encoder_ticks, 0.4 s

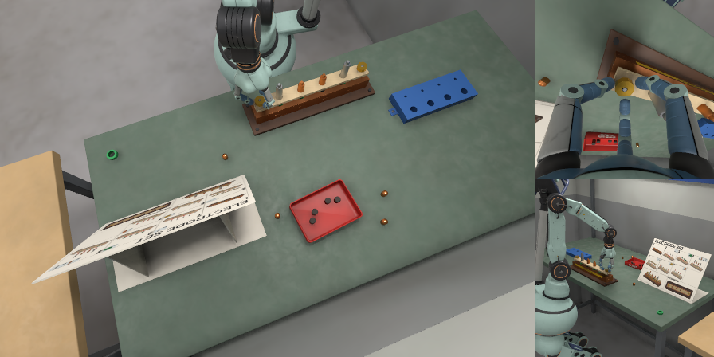R joints 15 -14 131 10 56 -114, 264 -43 99, -1 11 -99, -5 99 11, 35, tips 0 -25 146, 23 13 147, -22 13 147. Torso joints 166. Base. Camera 716 -91 760, -30 4 -95, 19 98 -2
2218,1884,3536,2167,2680,756,35,0,-25,146,23,13,147,-22,13,147,166,0,0,2048

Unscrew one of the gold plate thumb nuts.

2220,1881,3528,2167,2692,1383,35,0,-25,147,23,12,147,-22,13,147,166,0,0,2048
